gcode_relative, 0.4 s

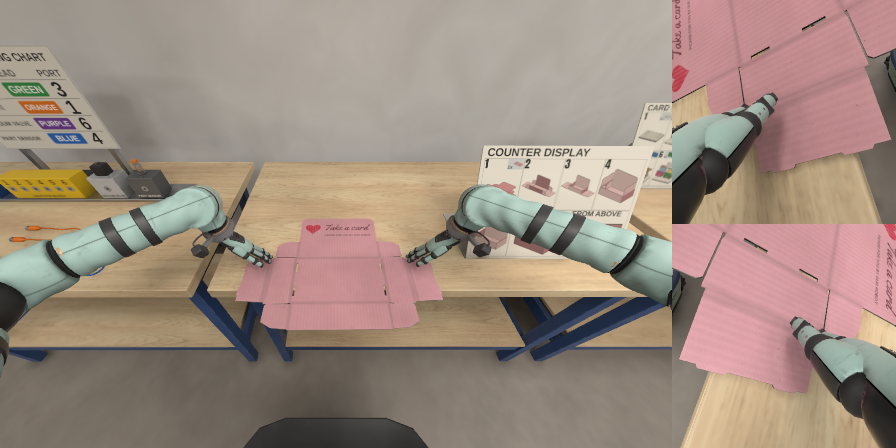R 485 -278 889, -20 -39 -90, 42 79 -44, 26, tips 46 87 63, 23 121 82, 4 130 84. L 481 260 889, -21 39 -90, -44 78 44, 26, tips 46 -87 63, 23 -121 81, 4 -131 83. Base. Head 0 37. Camera 144 0 1375, 71 0 -70, 0 -100 0

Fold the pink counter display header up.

T1 G91 G1 X4.1 Y0.0 Z26.9 A0.0 B0.0 C0.0 S22.7
T1 M100 (middle) -0.3 -0.3 0.2
T2 G91 G1 X3.8 Y0.0 Z28.1 A-0.1 B0.2 C-0.4 S23.1
T2 M100 (middle) 0.1 2.5 2.4
